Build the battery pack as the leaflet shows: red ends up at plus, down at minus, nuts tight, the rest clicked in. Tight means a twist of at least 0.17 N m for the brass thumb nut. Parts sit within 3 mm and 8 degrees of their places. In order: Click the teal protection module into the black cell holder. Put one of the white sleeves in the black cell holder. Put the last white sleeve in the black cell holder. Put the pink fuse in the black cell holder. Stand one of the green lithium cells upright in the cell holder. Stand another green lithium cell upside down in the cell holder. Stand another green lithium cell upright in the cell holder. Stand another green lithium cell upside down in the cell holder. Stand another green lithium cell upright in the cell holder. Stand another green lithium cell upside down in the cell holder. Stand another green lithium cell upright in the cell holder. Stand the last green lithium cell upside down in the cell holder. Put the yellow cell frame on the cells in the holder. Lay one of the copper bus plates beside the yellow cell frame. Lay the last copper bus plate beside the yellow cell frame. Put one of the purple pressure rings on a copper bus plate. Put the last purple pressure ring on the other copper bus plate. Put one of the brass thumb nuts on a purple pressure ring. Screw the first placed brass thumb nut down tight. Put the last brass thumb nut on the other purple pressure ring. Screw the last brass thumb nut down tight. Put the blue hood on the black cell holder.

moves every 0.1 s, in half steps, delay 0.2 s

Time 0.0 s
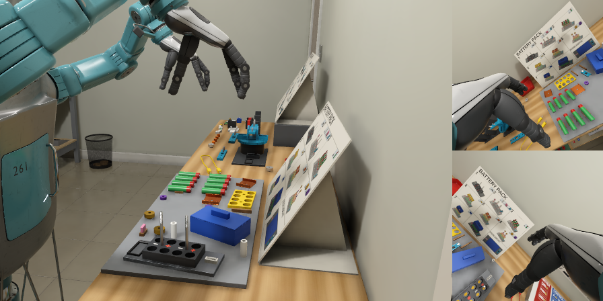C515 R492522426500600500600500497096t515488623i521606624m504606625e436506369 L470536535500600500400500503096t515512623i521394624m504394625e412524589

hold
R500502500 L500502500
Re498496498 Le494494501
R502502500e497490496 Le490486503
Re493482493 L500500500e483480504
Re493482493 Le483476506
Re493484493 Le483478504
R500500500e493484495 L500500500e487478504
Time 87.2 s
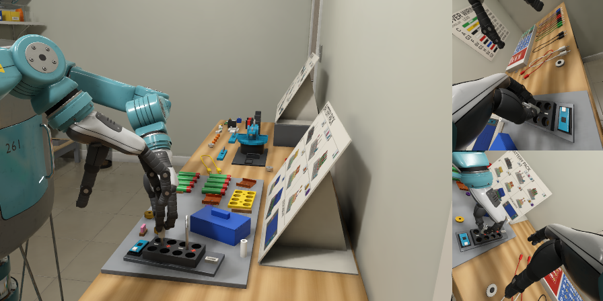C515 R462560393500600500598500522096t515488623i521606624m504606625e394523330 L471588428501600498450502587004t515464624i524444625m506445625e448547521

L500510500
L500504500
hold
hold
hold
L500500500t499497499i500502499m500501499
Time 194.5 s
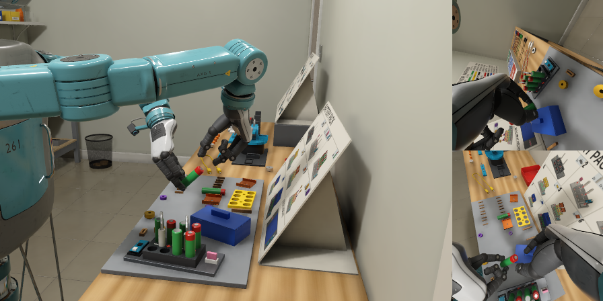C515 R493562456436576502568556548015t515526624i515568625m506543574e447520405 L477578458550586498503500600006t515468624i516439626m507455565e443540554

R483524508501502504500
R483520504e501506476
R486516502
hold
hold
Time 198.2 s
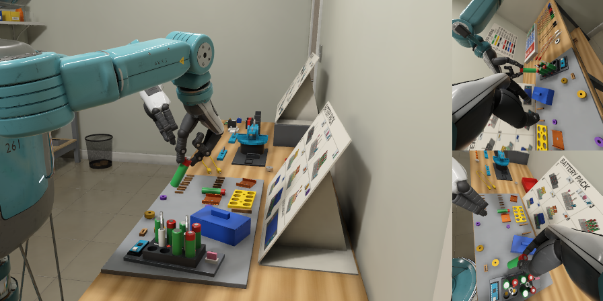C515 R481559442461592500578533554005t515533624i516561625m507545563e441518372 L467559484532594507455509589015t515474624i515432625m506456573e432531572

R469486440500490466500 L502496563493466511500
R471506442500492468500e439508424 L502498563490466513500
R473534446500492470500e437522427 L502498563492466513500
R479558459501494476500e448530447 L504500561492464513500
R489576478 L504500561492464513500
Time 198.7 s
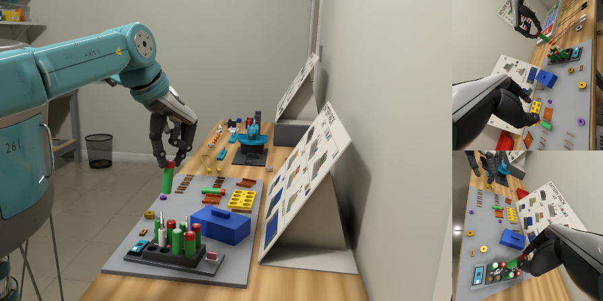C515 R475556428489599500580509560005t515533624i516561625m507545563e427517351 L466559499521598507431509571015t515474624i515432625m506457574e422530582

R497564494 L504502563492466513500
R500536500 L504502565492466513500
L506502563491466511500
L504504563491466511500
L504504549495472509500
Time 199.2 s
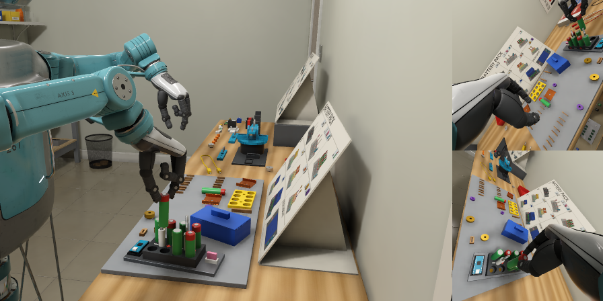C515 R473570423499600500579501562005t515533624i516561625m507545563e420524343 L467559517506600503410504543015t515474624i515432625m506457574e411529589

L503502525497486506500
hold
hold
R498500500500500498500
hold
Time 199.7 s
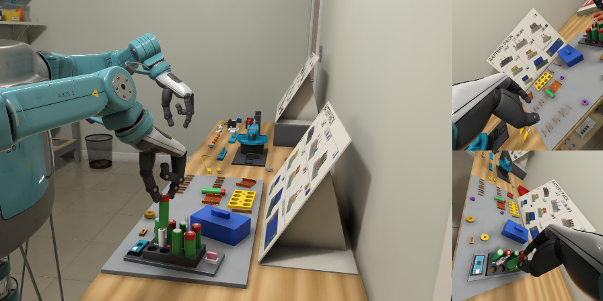C515 R473570423499600500579501562005t515533624i516561625m507545563e420524343 L467559525500600500404500528015t515474624i515432625m506457574e405528592

R500500500
hold
hold
R500520500500500498500
R500542500499500496500
R498558500
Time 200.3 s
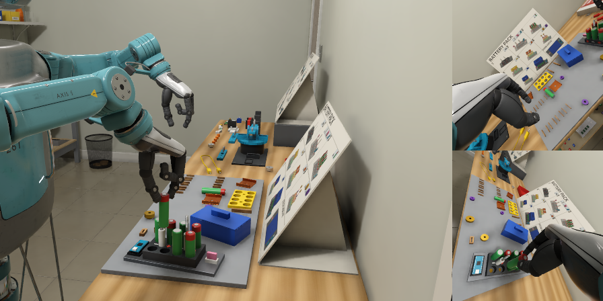C515 R473570423500600500579500562005t515533624i516561625m507545563e419525343 L467559525500600500404500528015t515474624i515432625m506457574e405528592

R498558500
R500546500
R500530500
R500514500
R500504500
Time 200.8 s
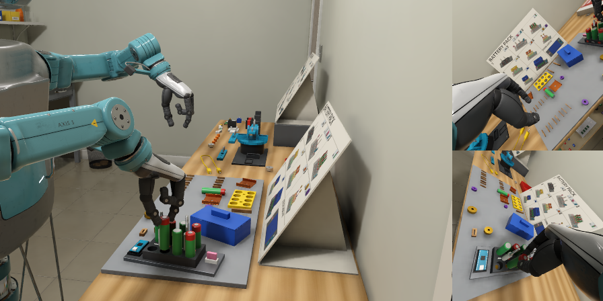C515 R473583423502600499579499562005t515533624i516561625m507545563e419531343 L467559525500600500404500528015t515474624i515432625m506457574e405528592

hold
R500500500
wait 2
R500506500t503513496
R500512500
R500516500
R500514500
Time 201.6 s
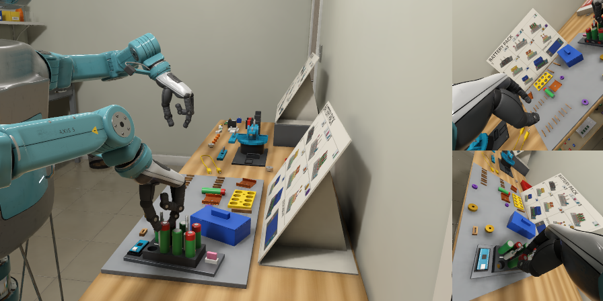C515 R473585423502600499579499562005t515533624i516561625m507545563e419532343 L467559525500600500404500528015t515474624i515432625m506457574e405528592

R500508500
hold
hold
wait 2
Rt501507498i501494498 L506508497498498500500t500506500i500495500
R500498500t500499500i500499500 L515520496496496501500t500511500i500489500
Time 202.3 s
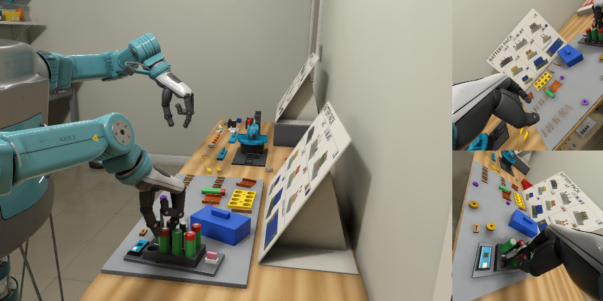C515 R473588423502600499579499562005t516533624i516561625m507545563e419533343 L467559525500600500404500528015t515474624i515432625m506457574e405528592

Ri500501500 L523532493492496503500t500516500i500485500
Rt500499500i500501500 L530540490490496503500t501517500i500483500
R500498500t500498500i500502500 L534548488488494502500t500513500i500488500
R500494500i500502500 L538552487488494502500i500493500e515516492
R500480498 L540554487488494502500
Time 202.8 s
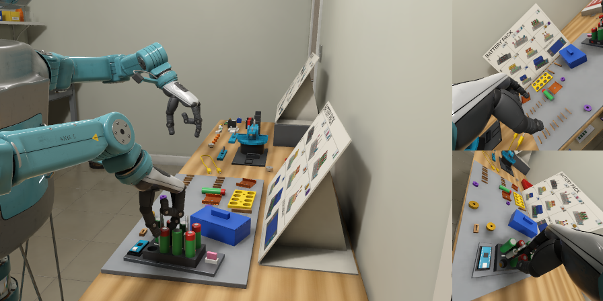C515 R473587423502600499579499562008t516531624i516563625m507545563e419533343 L473567523498600494403500525042t515492625i515413626m506457574e407531591

R499464494500502500500t500499500m500500502 L540552487488492500500
R491448473500512500500t500498500i500501500m500501504 L538554487486492500500
R484440450500522502500t499498500i499502500m500500505e462466469 L538554487486494502500
R478438435502528502500m500497506 L538554485486494502500
R477442431502530502500i500501500m500498506 L538552485488492502500
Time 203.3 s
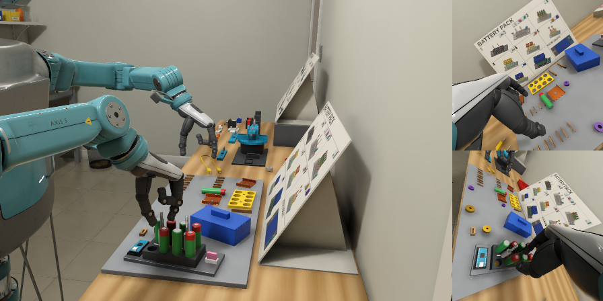C515 R472579419502600499582499557012t516528624i516565625m507545566e417530342 L483581519497598481402500519049t515497625i515409626m506457574e411536588

R477446427500530502500m500500505 L536550488488492500500
R477446427500532502500 L532544490490494501500
R475450426500532502500m499500502 L519526494
R479454431500530502500
R485472456500518502500 L500500500
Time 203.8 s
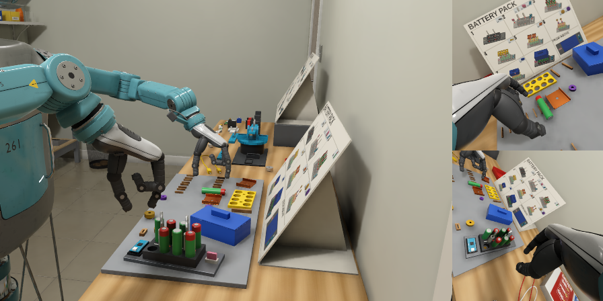C515 R466564400501600500595499532013t515527624i515567625m507544573e402524333 L492593515496596471401500514049t515497625i515409626m506457574e416543583

R494490483
hold
hold
hold
L504516484498500500500
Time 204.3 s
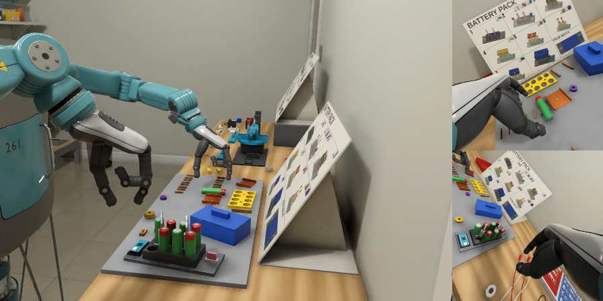C515 R463559392500600500598500522012t515527624i516567625m506543574e395522330 L492593515496596471401500513049t515497625i515409626m506457574e417544583

L508532471
R502500500 L508538471
L504530480
L501524490
L499518494
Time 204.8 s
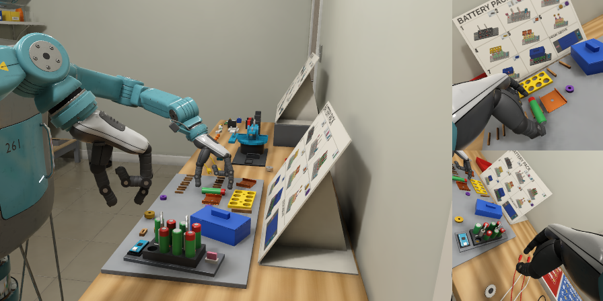C515 R463559392500600500598500522012t515527624i516567625m506543574e395522330 L494599510496595470401500514049t515497625i515409626m506457574e419547580

L499510496
hold
hold
Lt501496500i500504500
hold
hold
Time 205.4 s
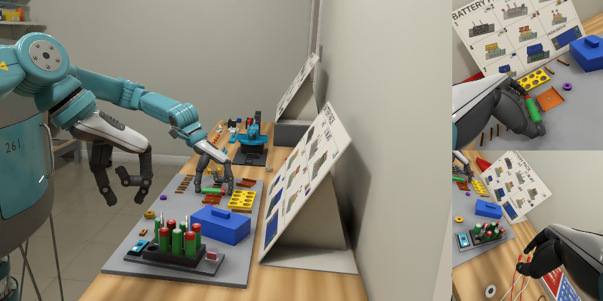C515 R463559393500600500598500522012t515527624i516567625m506543574e395522330 L493602509496595470401500513049t515497625i515409626m506457574e420549579

Lt500496500i500504500
Lt500496500
Lt500496500i500504500
Lt500496500i500504500
Lt500496500i500499500
Lt500498500i500501500
Lt500494500i500506500m500500498
Lt500491500i501510500m500500497
Lm500500497
L500494500t500490500m500500497e504490502
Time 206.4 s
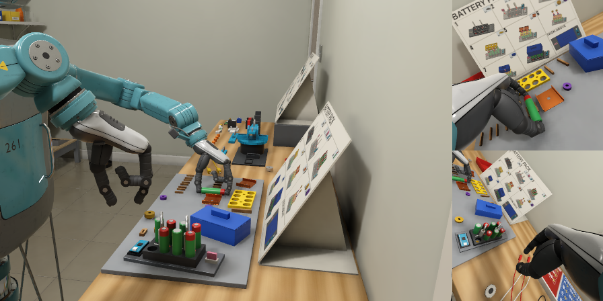C515 R463559392500600500598500522012t515527624i516567625m506543574e395522330 L493602509496595470401500513042t515493624i515415626m506457574e420549579

L500482500i500509499m500500497
L494470483m500500497
L479466455m500500497
L465472425
L455486406m500500497
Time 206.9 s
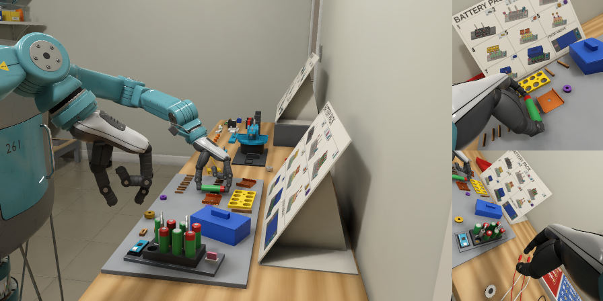C515 R463559393500600500598500522012t515527624i516567625m506543574e395523330 L493599508496595470401500513041t515492625i515417625m506456569e420547579

L451498397
L451502395m500500497e541526445
L454504401
L460504414500502500500
L471506442m500499499
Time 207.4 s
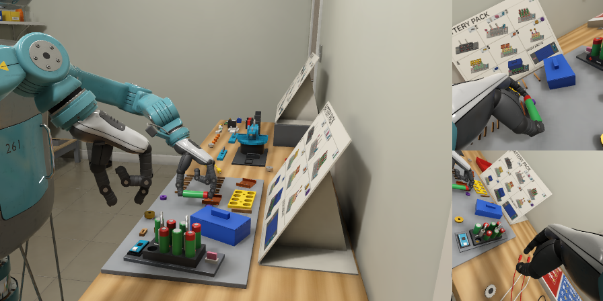C515 R463559393500600500598500522012t515527624i516567625m506543574e395523330 L482596485496595470401500513041t515492625i515417625m506456565e428552569

L487502474
hold
L500500500
hold
hold
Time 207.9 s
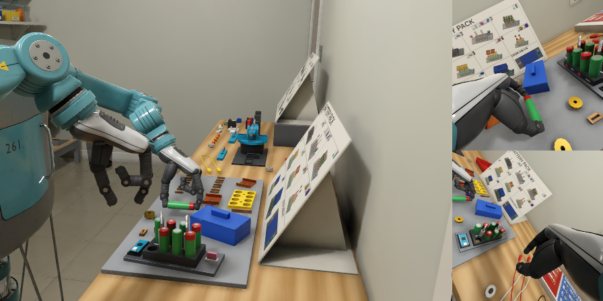C515 R463559393500600500598500522012t515527624i516567625m506543574e395523330 L476597472496595470401500514041t515492625i515417625m506455563e433556561

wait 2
L500510500
L500522500
L500524500
L500516500500498500500
L500514500
L500514500
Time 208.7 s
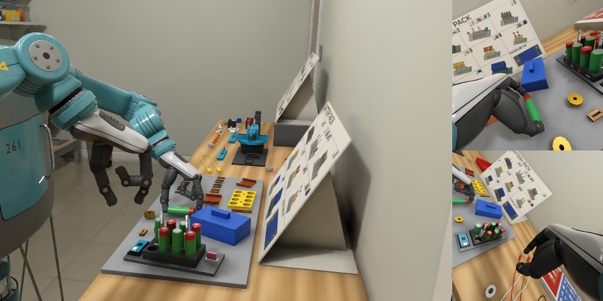C515 R463559393500600500598500522012t515527624i516567625m506543574e395523330 L476600472496595470401500514041t515492625i515417625m506455563e432558561

hold
Lt501493500i501506500
Lt500498500i500502500
Lt500501500i500499500
L500502500i500499500
Lt500502500i500498500
Lt500503500i500498500
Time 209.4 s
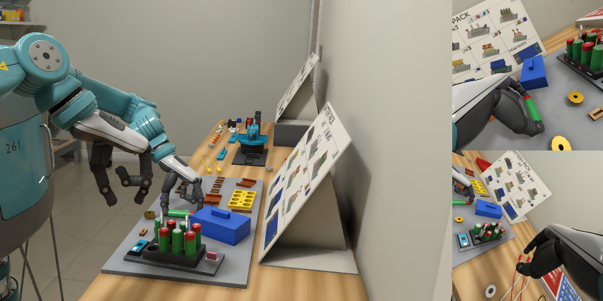C515 R463559392500600500598500522012t515527624i516567625m506543574e395523330 L476602472496595470401500513042t515493624i515416625m506455563e432559560

Lt500506500i500494500m500500502
Lt500507500i500495500m500501506
Lt499507500
Lt499506499m500500506
L500500500m500500506
L500490502t500501500i500501500m500500505
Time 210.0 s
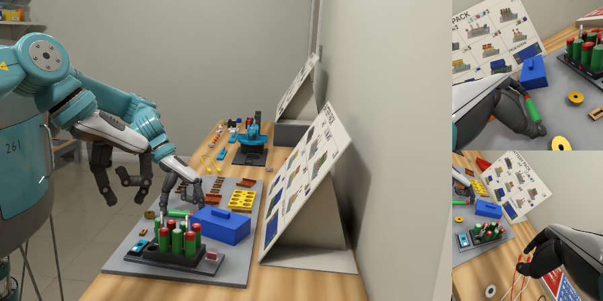C515 R463559392500600500598500522012t515527624i516567625m506543574e395523330 L476602472496595470401500513051t515499625i515409625m506456568e432559560

L501480506t500494501i500505501m500500502
L501472508t501489501i501509500m500500497
L501474508t501490501i501509500
L501484504t500502500i500496500m500500502
Lt500504499i500492500
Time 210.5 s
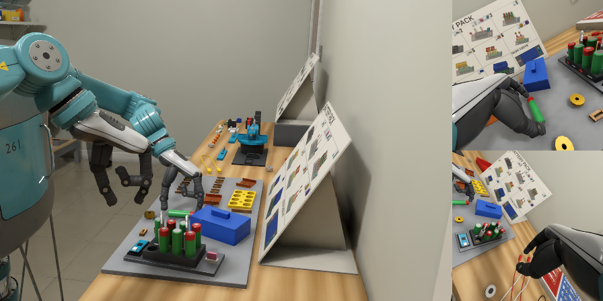C515 R463559393500600500598500522012t515527624i516567625m506543574e395523330 L476598473496595470401500513043t515495625i515416626m506456572e432558561

hold
hold
hold
R502500518494488497500t500498500i500501500 L500486500502504498500t500494500i500505500e506484503
R501500536491474493500 L502474500502510496500t500488500i500510500
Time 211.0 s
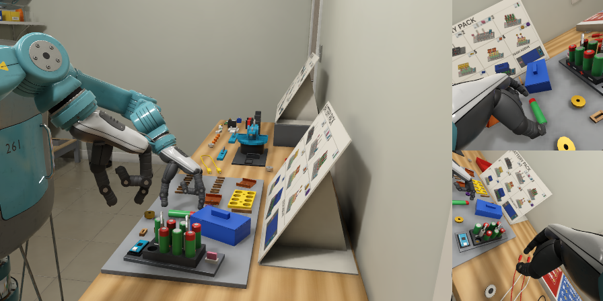C515 R463559393500600500598500522012t515527624i516567625m506543574e395523330 L476597473496595470401500513049t516497624i516410626m506456574e432557562

R502502547487466490500t500499500 L504478499505520493500t500487500i500511500
R500502546487466490500 L504490499507528491500t500488500i500511500
R502500547487466490500e532492514 L504496499509534489500t500490500i500512500
R502500547487466492500e534488516 L504498499510534487500t500491500i500512500
R502500549487464492500 L502498498510534487500t500492500i500506500
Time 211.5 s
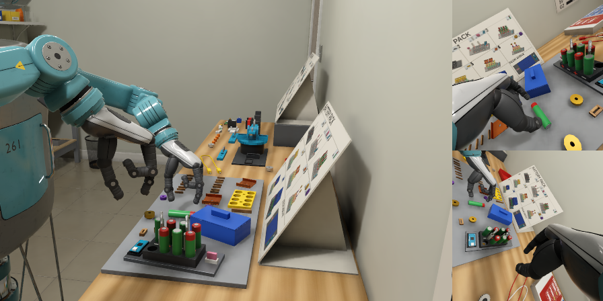C515 R464559401507599492591497542014t515526624i516567625m506543574e401522332 L477593473497597474404504526030t516484624i516422626m506456574e433553563

R502502547489464491500 L504498499510534487500t500501500i500503499
R500502546489466491500 L504498499510534487500t500497499i500507498m500500499
R500502544487466490500 L502498496510534487500t499498500i499502500m500500499
R502500547487466490500 L502496498510534487500t500496500i500502500
R502502547489466493500 L502498498510532487500t501492499i501506499m500500498
